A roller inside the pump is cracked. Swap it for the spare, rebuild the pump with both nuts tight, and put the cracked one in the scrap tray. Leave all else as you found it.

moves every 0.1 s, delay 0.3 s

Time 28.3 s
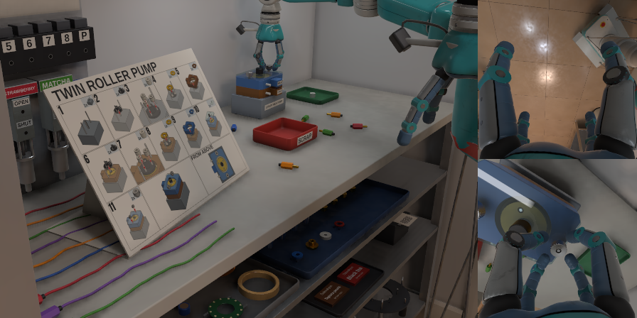C522 R523586659500600500589500545034t500476623i524500623m500524623r476500623e587531626 L567555409501600500482500598126t500573623i573500623m500427623r427500623e615529363

Rt500508497i487500494m500487494r512500495
Rt500512493i481500489m500481489r517500490
R501498500500496500500t500510495i484500492m500485492r514500493
R501498500500479500500t500511494i483500491m500483491r516500491
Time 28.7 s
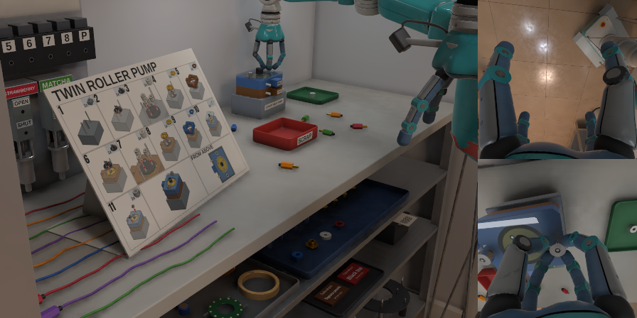C522 R523586659500600500600500498017t500484622i515500622m500514622r485500622e587530626 L567555409501600500482500598126t500573623i573500623m500427623r427500623e615529363

R501498500500459500500r516500492
R501498500500449500500t500510495
R501498500500447499500
R501498499500446499500
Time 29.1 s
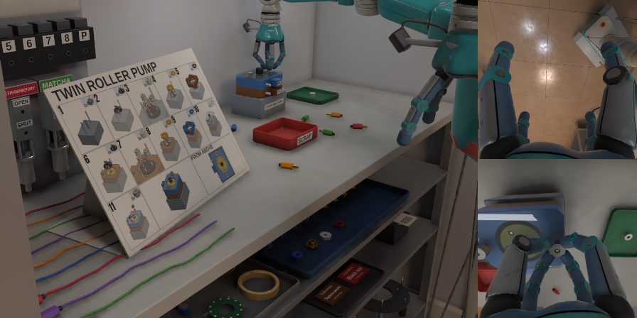C522 R523586659500600500596500529014t500486622i514500622m500513622r487500621e588530626 L567555409501600500482500598126t500573623i573500623m500427623r427500623e615529363

R501498499499446500500
R501498499499446500500e498499500
R501498499500446500500t500512494i480500489m500481489r517500490
R501498499500447500500t500514492i478500487m500479487r520500488
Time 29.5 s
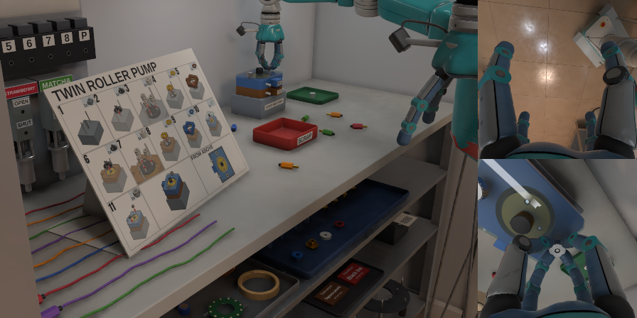C522 R523586659500600500546500589014t500486622i514500622m500513622r487500622e588531626 L567555409501600500482500598126t500573623i573500623m500427623r427500623e615529363

R501498499500447499500t500515491i476500485m500476485r522500486
R501498499500446499500
R501498499499446500500
R501498499499446500500e500498499
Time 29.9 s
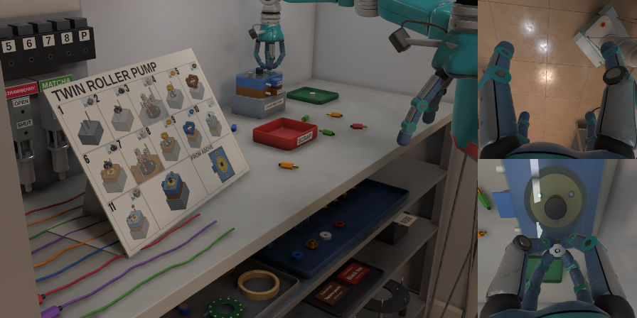C522 R523586659500600501468499595014t500486622i514500622m500513622r487500622e588532626 L567555409501600500482501598126t500573623i573500623m500427623r427500623e615529363

R501498499500446499500
R501498499500446499500
R502498499500447500500
R502498499500447500500
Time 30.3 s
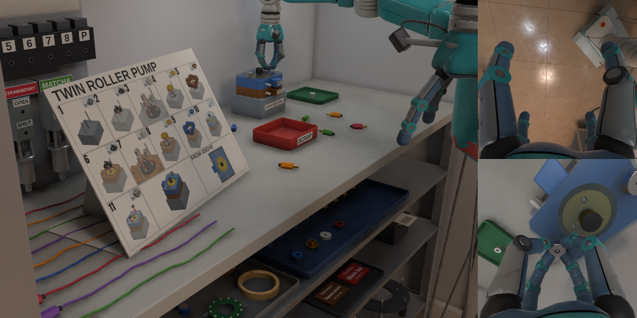C522 R523586659500600500410500543013t500486622i514500622m500513622r487500622e588532626 L567555409501600500482500598126t500573623i573500623m500427623r427500623e615529363

R502498499500446499500
R502499499500446499500
R502499499499447499500
R502498499499447499500e498500499
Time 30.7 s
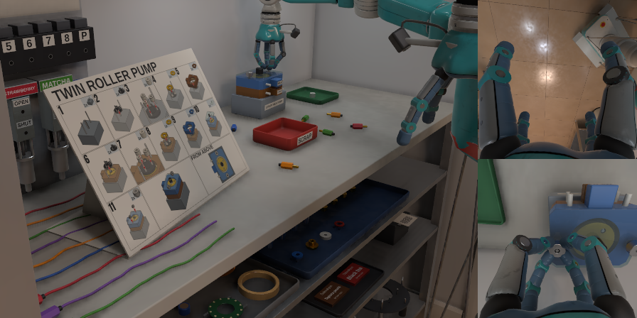C522 R523586659499600501407500464013t500486622i514500622m500513622r487500622e588533627 L567555409501600500482501598126t500573623i573500623m500427623r427500623e615529363

R502499500500446499500
R502499500500446500500
R502498500500447500500
R502499500500447500500m500477485r523501485
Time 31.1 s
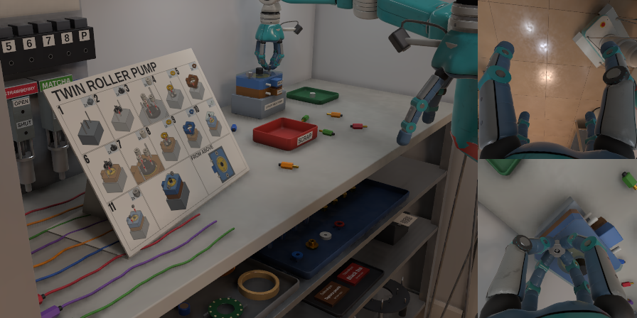C522 R523586659500600500460500408013t500486622i513500622m500513622r487500622e588533627 L567555409501600500482500598126t500573623i573500623m500427623r427500623e615529363

R502499500500446500500t500512493i481500489m500481488r519500488e500499501
R501499500500446499500t500505498i492500497m500492497r508500497
R501499500500449499500t500499500i501500500m500501500r499500500
R501499500500467500500t500498500i502500500m500502500r498500500
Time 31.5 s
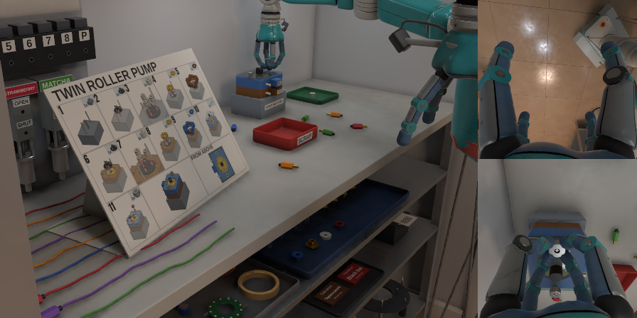C522 R523586659499600500539500408013t500486622i514500622m500513622r487500622e588533627 L567555409501600500482500598126t500573623i573500623m500427623r427500623e615529363

R501499500500488500500t500497500i502500500m500503500r497500500
Rt500497500i503500500m500504500r496500500
R501499500t500493500i507500500m500508500r492500500
R501499500500502500500t500495500
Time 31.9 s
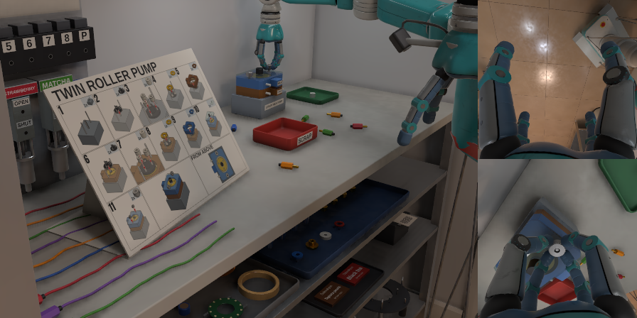C522 R523586659500600500578500437019t500483622i516500623m500515622r484500622e588534627 L567555409501600500482500598126t500573623i573500623m500427623r427500623e615529363

R501499501500520501500m500506501r495500501
R501498500500541501500t500498501i503500501
R501498500500552500500e499496498
R501499500500553500500m500501500
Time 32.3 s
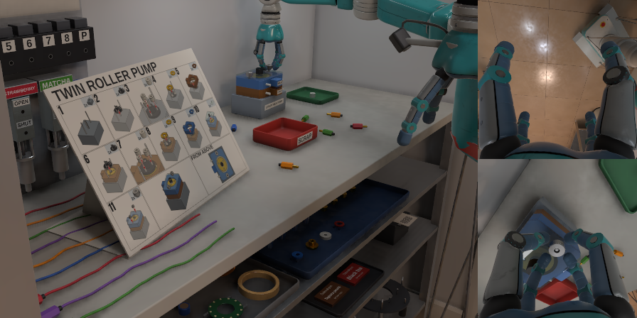C522 R523586659500600500570500429032t500477622i522500623m500522623r477500622e588534627 L567555409501600500482500598126t500573623i573500623m500427623r427500623e615529363

R500498500500553501500
R501499500500554500500
R501499500500554500500
R500499500501554500500
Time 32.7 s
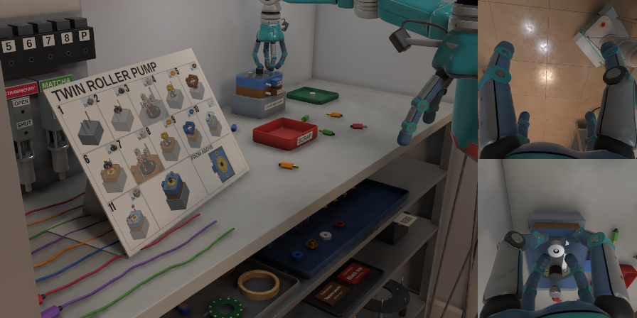C522 R523586658500600500499500400035t500476623i524500623m500524623r476500623e588533627 L567555409501600500482500598126t500573623i573500623m500427623r427500623e615529363

R500498500501553500500
R501498500500553501500
R501499501500554501500e500496499
R501499501500554500500
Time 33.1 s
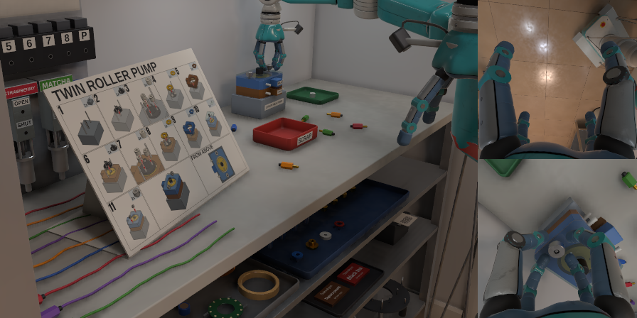C522 R523586658500600501427500431035t500476623i524500623m500524623r476500623e588533627 L567555409501600500482500598126t500573623i573500623m500427623r427500623e615529363

R500498499500554500500
R501498500500554501500
R501498501500554501500
R501498500500553500500
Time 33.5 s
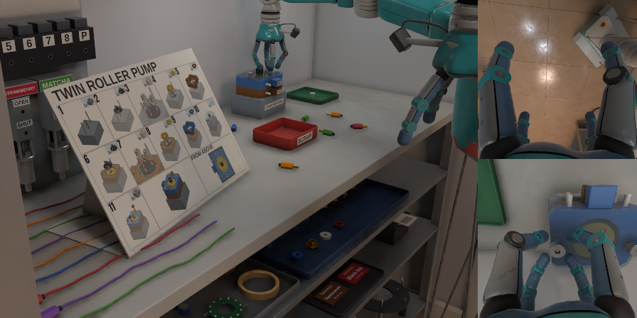C522 R523586658500600500400500505035t500476623i524500623m500524623r476500623e587532626 L567555409501600500482500598126t500573623i573500623m500427623r427500623e615529363

R501499499500553500500
R501499500500554501500e500495500
R501499501500554501500
R501498500501553500500
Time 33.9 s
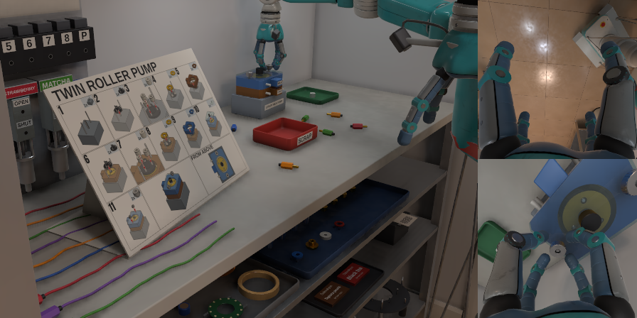C522 R523586658500600500434500575035t500476623i524500623m500524623r476500623e588532626 L567555409501600500482500598126t500573623i573500623m500427623r427500623e615529363

R501499500501554500500
R500499500500554501500
R501498501500554501500
R501498500500554500500
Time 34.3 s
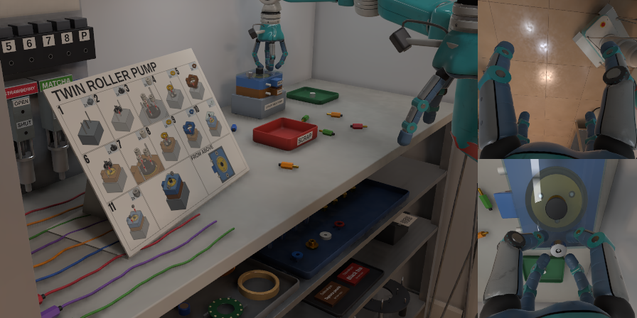C522 R523586658500600501509499600035t500476623i524500623m500524623r476500623e588531626 L567555409501600500482500598126t500573623i573500623m500427623r427500623e615529363

R501499500500553500500
R500499500500553501500t500504500i496500500m500497500r503500500e499496499
R501498500501554501500t500512500i489500500m500489500r511500500
R501498500500551500500t500505498i493500497m500494498r506500498
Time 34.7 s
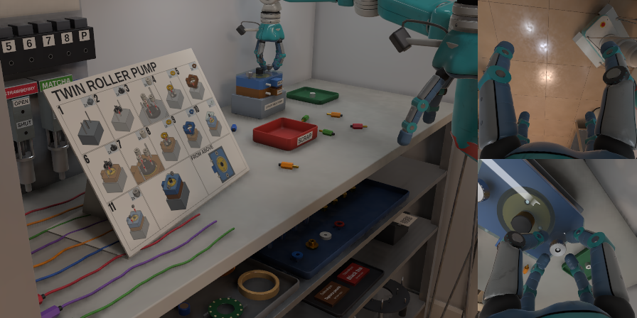C522 R523586658500600500578500562035t500476623i524500623m500524623r476500623e587531626 L567555409501600500482500598126t500573623i573500623m500427623r427500623e615529363

R501499501500533500500t500503500i497500500m500498500r502500500
Rt500501500i497500500m500496500r503500500
R501498500t500508497i489500496m500490496r510500496
R501498500500496500500t500515492i480500488m500480489r520500489
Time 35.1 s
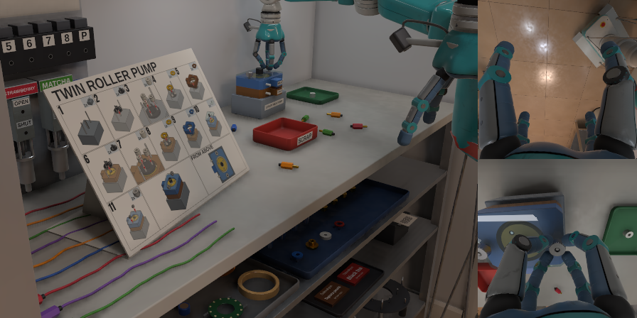C522 R523586659500600500600500499021t500483623i517500622m500517622r483500622e587530625 L567555409501600500482500598126t500573623i573500623m500427623r427500623e615529363

R501498500500479500500t500518490i475500484m500477485r523500485
R501498500500459500500t500512494i483500490m500485492r516500491
R501497500500449500500t500511495i484500492m500486493r514500493
R501497499500447500500i484500491
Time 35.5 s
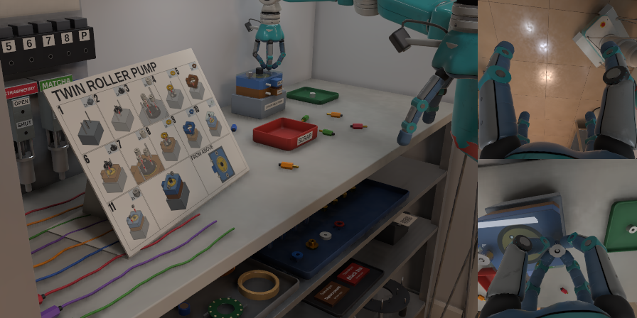C522 R523586659500600500599500511014t500486622i514500622m500514621r486500621e587530626 L567555409501600500482501598126t500573623i573500623m500427623r427500623e615529363

R501498499500447500500t500511494m500486492
R501498500499447499500e498500498
R501498500499446499500
R501498499500447500500t500513493i481500489m500483490r517500490
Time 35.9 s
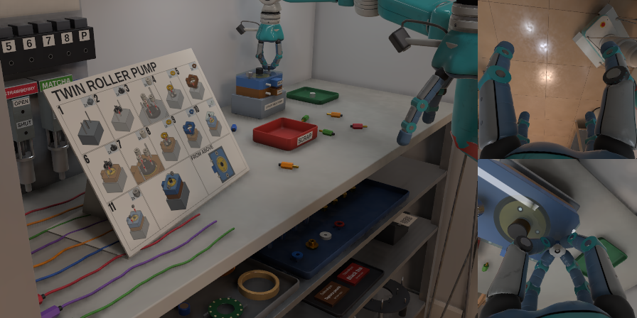C522 R523586659499600501563500578014t500486622i514500622m500514622r486500622e588531626 L567555409501600500482500598126t500573623i573500623m500427623r427500623e615529363

R501498499500447500500t500511494i484500491m500485492r515500492
R501498500500447500500i483500490m500484491r516500491
R501498499500446499500t500513492i480500488m500482489r518500489
R501498499500447499500t500512493i482500489m500483490r517500490e498500499
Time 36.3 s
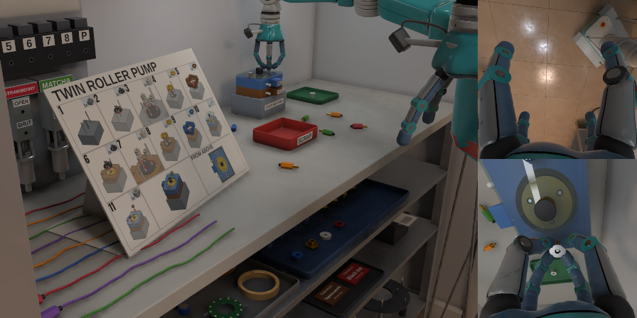C522 R523586659500600500489500599014t500486622i514500622m500514622r486500622e588532626 L567555409501600500482501598126t500573623i573500623m500427623r427500623e615529363

R501498499499447500500t500511494i483500490m500484491r516500491
R501498499499447500500t500510494i484500491m500486492r514500492
R501498499500447500500t500512493i482500489m500483490r517500490
R501498499500447500500t500514492i480500488m500481489r519500488e500498500
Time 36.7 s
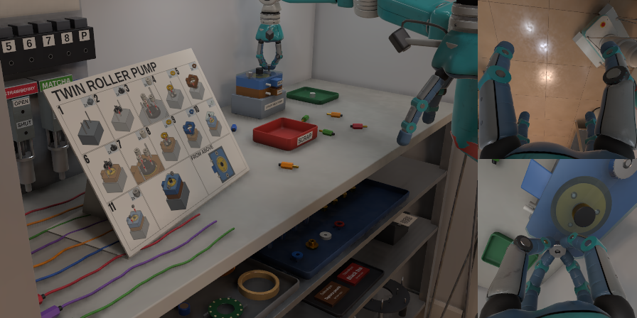C522 R523586659500600500421500561014t500487622i514500622m500514622r486500622e588532626 L567555409501600500482501598126t500573623i573500623m500427623r427500623e615529363

R501498499500446499500t500516491i478500486m500479487r522500486
R501498499500446499500
R501498499500446500500
R501498499500447500500
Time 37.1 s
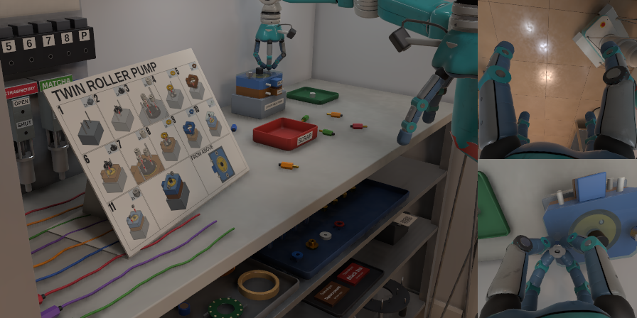C522 R523586659500600500401500486014t500486622i513500622m500514622r486500622e588532626 L567555409501600500482500598126t500573623i573500623m500427623r427500623e615529363

R501498499500447500500
R501498500499450499500
R501499500500466499500
R501499500500487500500
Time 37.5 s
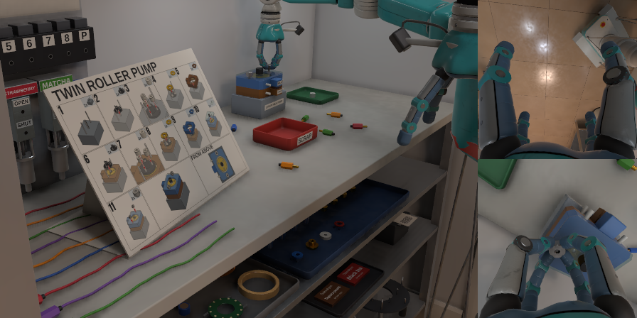C522 R523586659499600500441500419013t500486622i513500622m500513621r486500622e588533627 L567555409501600500482500598126t500573623i573500623m500427623r427500623e615529363

Rt500514492i480500488m500482489r519500489
Rt500511494i485500492m500486493r514500492
hold
R501497500
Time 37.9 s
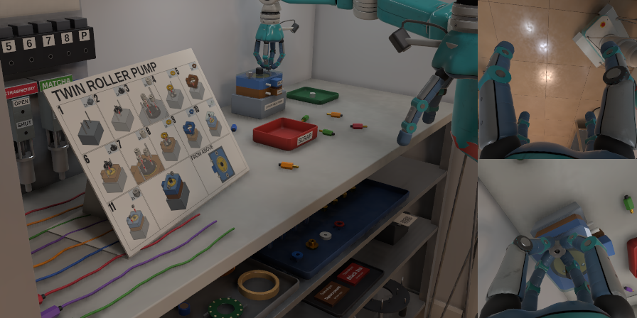C522 R523586659500600500468500405014t500486622i514500622m500513621r486500622e588534627 L567555409501600500482500598126t500573623i573500623m500427623r427500623e615529363

R501495500r515500492
hold
hold
R501498500
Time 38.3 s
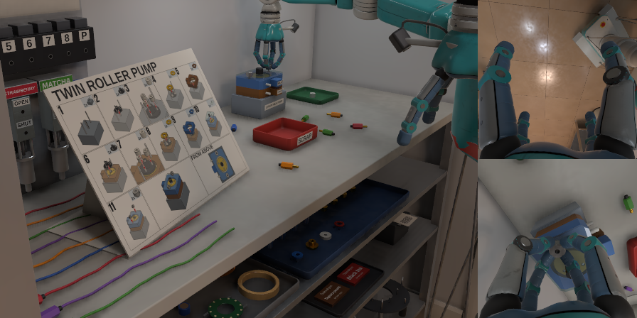C522 R523585659500600500468500405014t500486622i514500622m500514622r486500622e588533627 L567555409501600500482500598126t500573623i573500623m500427623r427500623e615529363

hold
R501497500
R501491500
R501483499
R505473499500504500500e503486498
R510465499500511500500e509483501
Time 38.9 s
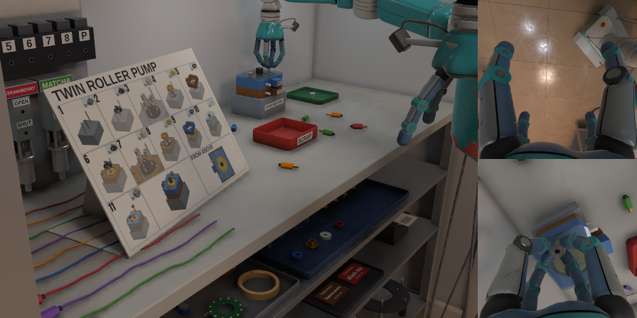C522 R523583659500600500468500405014t500486622i514500622m500514622r486500622e588533627 L567555409501600500482500598126t500573623i573500623m500427623r427500623e615529363

R521467497500524500500
R532476495500536500500
R538490494500543500500t500512493i483500490m500484491r516500491
R539503494500546500500t500514492i481500488m500482489r518500489
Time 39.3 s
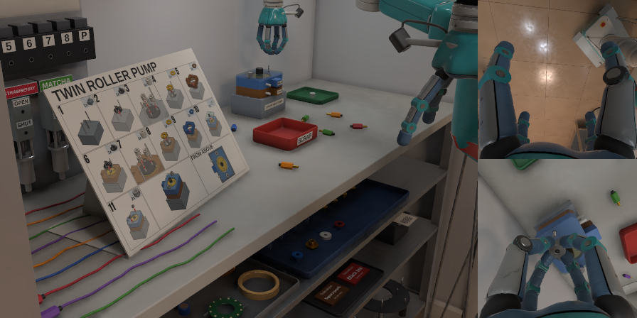C522 R528571658500600500451500413014t500486622i514500622m500514622r486500622e593527628 L567555409501600500482500598126t500573623i573500623m500427623r427500623e615529363

R538517494500545500500t500515491i479500487m500480488r520500488
R536529493500542500500t500516491i478500486m500479487r521500487
R531538494500535500500
R525543496499528500500
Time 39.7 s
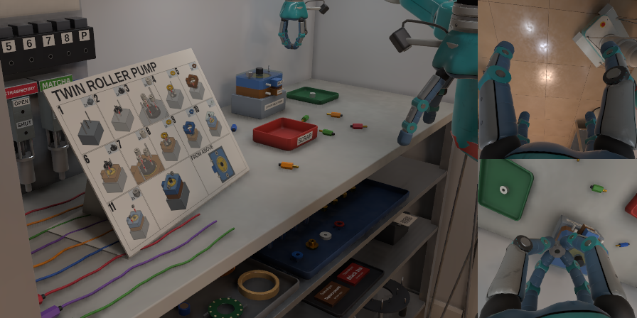C522 R544572655500600501408500461014t500486622i514500622m500514622r486500622e613524635 L567555409501600500482500598126t500573623i573500623m500427623r427500623e615529363

R518546498499521500500
R514547498500516500500e505505502
R510547498500511500500
R506545499500506501500
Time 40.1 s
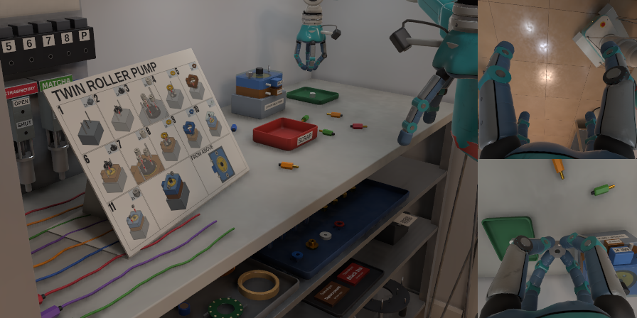C522 R555591653500600500400500504013t500487622i514500622m500514622r487500621e623523637 L567555409501600500482500598126t500573623i573500623m500427623r427500623e615529363

R504538500500503500500
R502527500
R501517500t500514491i480500488m501482489r518500489
R501511500t500511494i485501492m501486493r514501493
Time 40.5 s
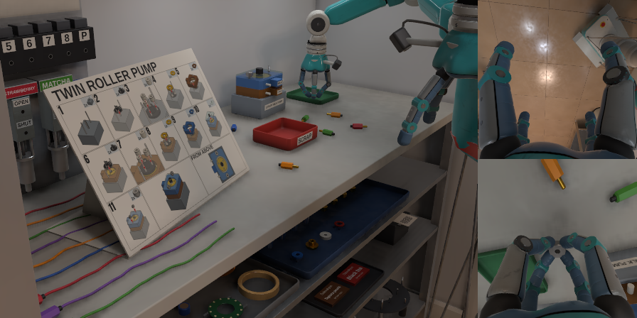C522 R558611652500600500401500516013t500487622i514500622m500514622r487500621e620525637 L567555409501600500482500598126t500573623i573500623m500427623r427500623e615529363

R500505500m501486493
R500501500
Rt500512493i483501490m501485491r516501491
Rt500514492i481501489m501482490r518501489
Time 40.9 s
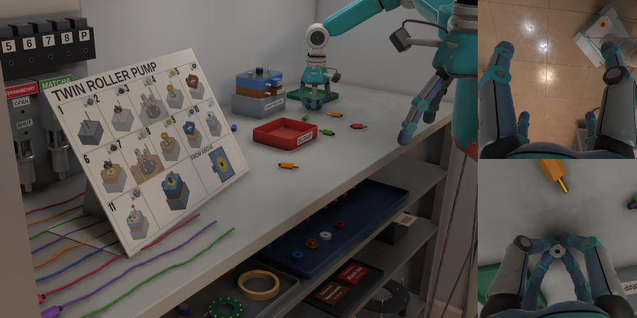C522 R558616652500600500401500516014t500486622i514500622m500514622r486500622e618526637 L567555409501600500482500598126t500573623i573500623m500427623r427500623e615529363

Rt500512493i484500490m501485491r516500491
Rt500505498i493500497m500494497r506500497
Rt500499500i501500500m500501500r499500500
Rt500498500i502500500m500502500r498500500
Rt500497500i503500500m500503500r497500500
Rt500496500i504500500m500504500r496500500
Rt500493501i507500501m500507501r493500501
Rt500493501
Rt500493501i505500501m500505501r495500501
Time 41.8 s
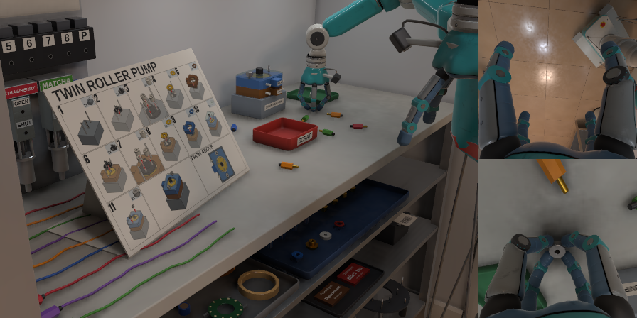C522 R557617652500600500401500516021t500483622i517500622m500517622r483500622e617526637 L567555409501600500482500598126t500573623i573500623m500427623r427500623e615529363

Rt500495500i505500500
Rt500496500
Rt500498500i504500500
Rt500501500i501500500
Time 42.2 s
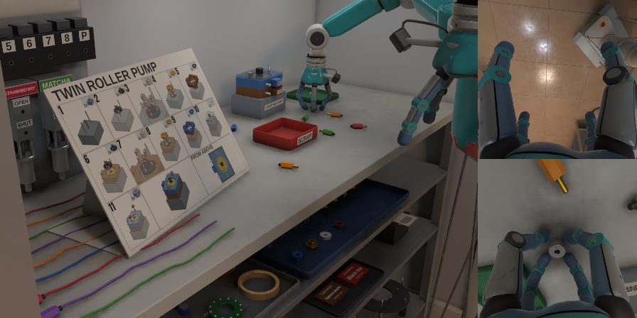C522 R558616652500600500401500516034t500475623i522500623m500523623r477500623e618526637 L567555409501600500482500598126t500573623i573500623m500427623r427500623e615529363

Ri499500500m500499500r501500500
Rt500509497i488500496m500489496r512500496
R501498500t500515494i479500491m500480491r521500490
R501490500t500499501i502500501m500503501r497500501
R500480500m500511504r489500504
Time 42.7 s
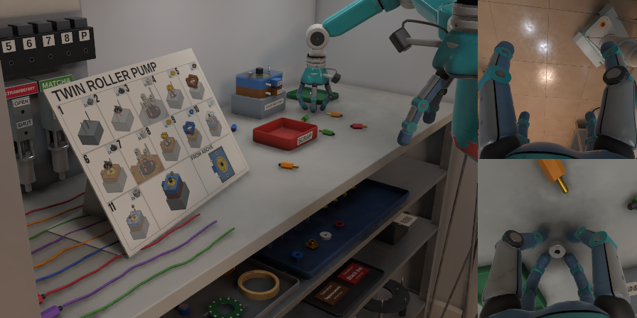C522 R558617652500600500401500516031t500476623i523500622m500521622r479500622e618526637 L567555409501600500482500598126t500573623i573500623m500427623r427500623e615529363

R500472500t500491503i511500504m500513504r487500504
R500475500t500497501i505500502m500506502r494500502
Ri501500500r499500500
Rt500501500
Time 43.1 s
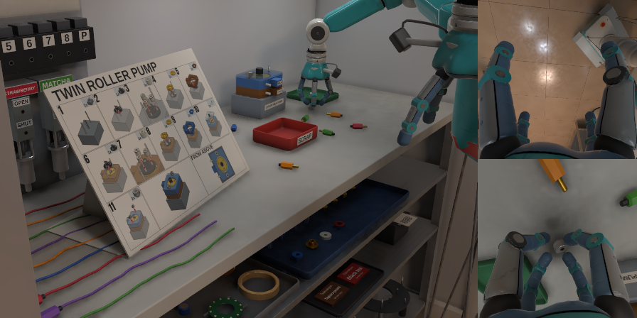C522 R558609652500600500401500516033t500476623i523500623m500523623r477500623e621525637 L567555409501600500482500598126t500573623i573500623m500427623r427500623e615529363

Rm500499500
R501494500
R500484500
R498472499500502500500
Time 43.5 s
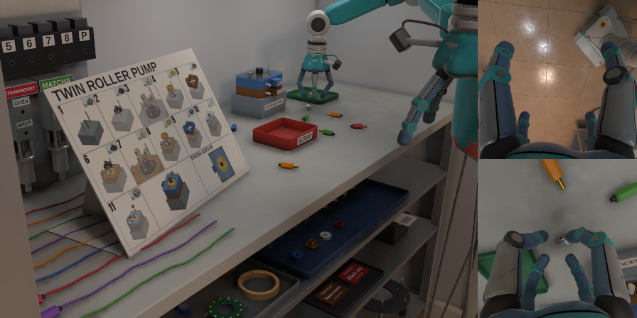C522 R557607652500600500401500516036t500476623i524500623m500525624r475500623e622525637 L567555409501600500482500598126t500573623i573500623m500427623r427500623e615529363

R495460499500505500500
R491452498500509500500
R485450495500514500500
R477454492500521500500
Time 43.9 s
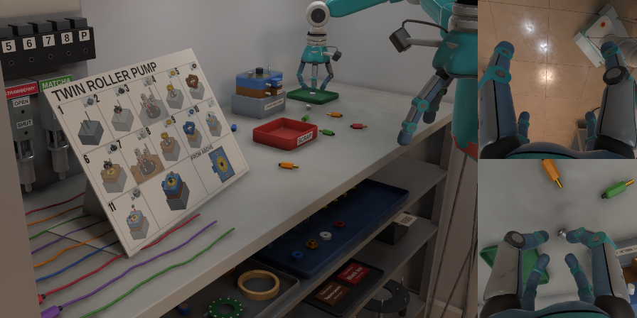C522 R556596652500600500402500519035t500476623i524500623m500524624r476500623e624523637 L567555409501600500482500598126t500573623i573500623m500427623r427500623e615529363

R468460490500528500500
R461468489500535500500
R456478487500540500500
R452487485501544500500
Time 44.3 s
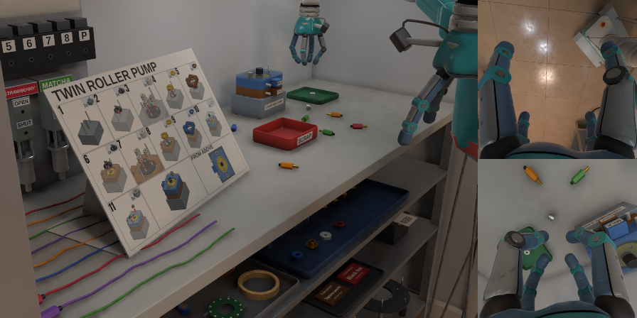C522 R547576649500600500412500548035t500476623i524500623m500524624r476500623e617523636 L567555409501600500482500598126t500573623i573500623m500427623r427500623e615529363

R450497485501545500500
R451505485501545501500e450505475
R454511486501543501500
R461513488501536501500
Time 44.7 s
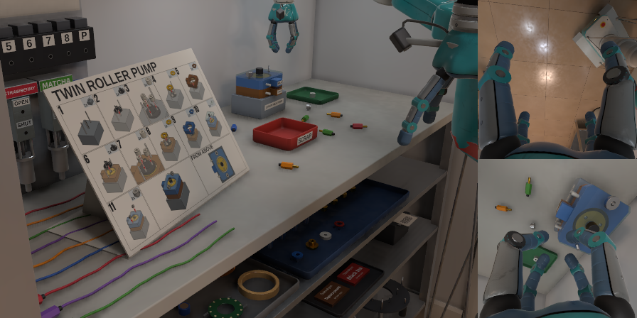C522 R526570643501600500458501591035t500476623i524500623m500524624r476500623e596526629 L567555409501600500482500598126t500573623i573500623m500427623r427500623e615529363

R474515493501525500500
R486512497500515501500
R495505499500507501500
hold
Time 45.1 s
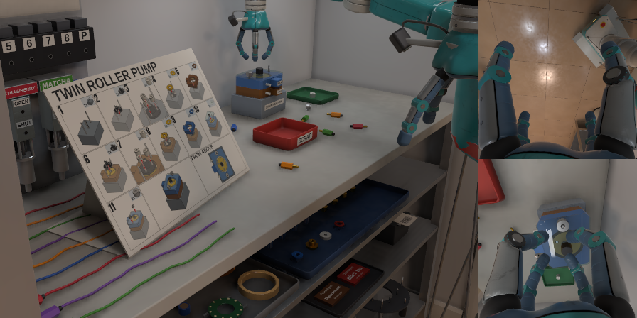C522 R509576638501600500510500600035t500476623i524500623m500524624r476500623e578530618 L567555409501600500482500598126t500573623i573500623m500427623r427500623e615529363

hold
hold
R501504501
R501510501
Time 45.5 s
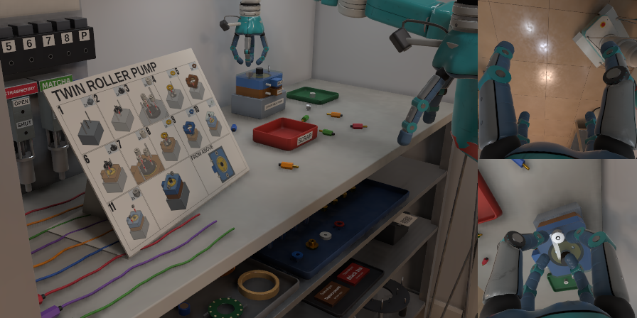C522 R507578637500600500516500599035t500476623i524500623m500524624r476500623e576531616 L567555409501600500482500598126t500573623i573500623m500427623r427500623e615529363

R500513501
R500514501
R501512500
R501509500
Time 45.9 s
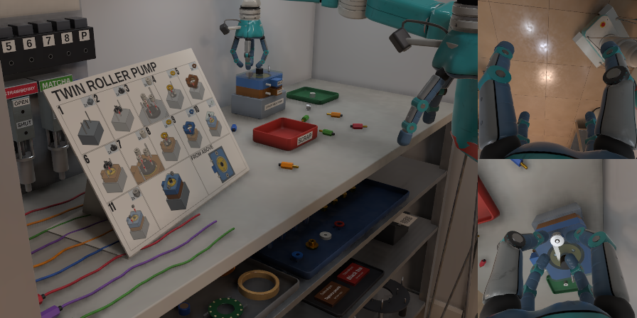C522 R507582638500600500516500599035t500476623i524500623m500524624r476500623e576533617 L567555409501600500482500598126t500573623i573500623m500427623r427500623e615529363

R501504500
hold
hold
Rt500505500i497500501m500495500r504500500
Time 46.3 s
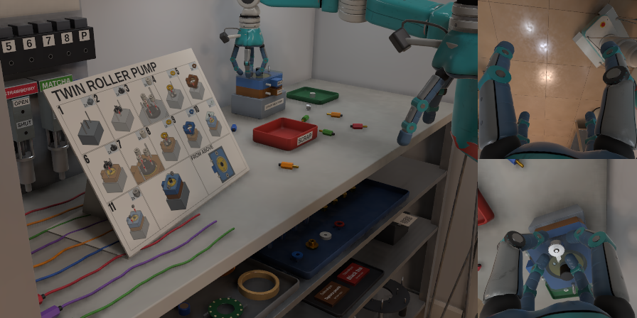C522 R507586638500600500516500599035t500476623i524500623m500524624r476500623e577535618 L567555409501600500482500598126t500573623i573500623m500427623r427500623e615529363

Rt500511500i489500501m500488500r512500500
R501499500t500505498i494500498m500492497r507500498
Rt500503499i497500499m500496499r503500499
Rt500501500i497500499m500497499r502500499
Rt500508497i488500495m500488495r512500495
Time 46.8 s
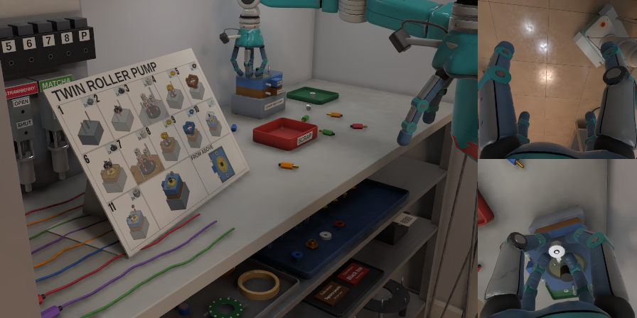C522 R507586638500600500516500599022t500483623i519500624m500518624r481500624e577535618 L567555409501600500482500598126t500573623i573500623m500427623r427500623e615529363

Rt500515493i479500489m500479489r521500489
Rt500514492i480500489m500479487r521500488
Rt500511495i486500493m500483491r516500492
hold
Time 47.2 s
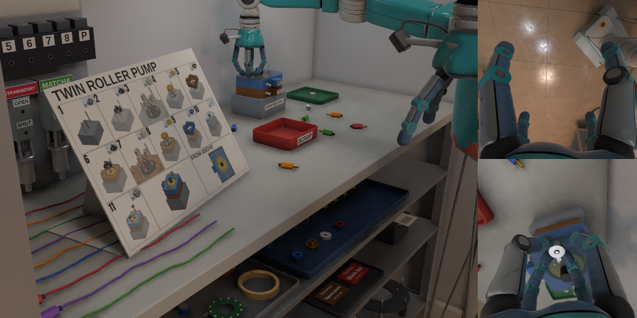C522 R507586638500600500516500599015t500486622i514500622m500514622r485500622e577535618 L567555409501600500482500598126t500573623i573500623m500427623r427500623e615529363

hold
R500498500500478500500r516500491
R500498500500455500500
R501498499500447500500t500511493i485500491m500482489r518500490
R501498499500447500500t500513492i482500490m500480488r520500488e501498501
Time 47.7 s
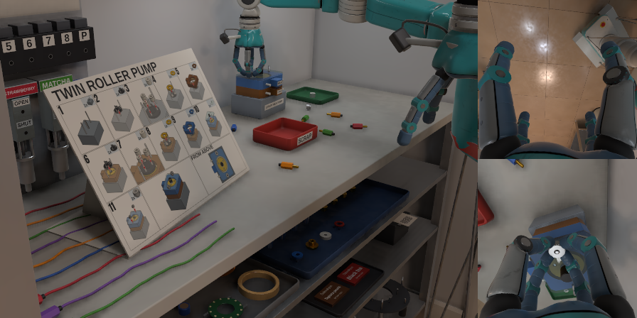C522 R507586638500600500503500600014t500486622i513500622m500514622r485500622e577535618 L567555409501600500482500598126t500573623i573500623m500427623r427500623e615529363

R501498499500447500500t500511493i485500491m500482489r518500490
R501498499499447500500t500510494i486500492m500483490r516500491
R501498499499447499500t500511494i485500492m500482490r518500490
R501498499500447500500t500513493i483500490m499480488r520500488
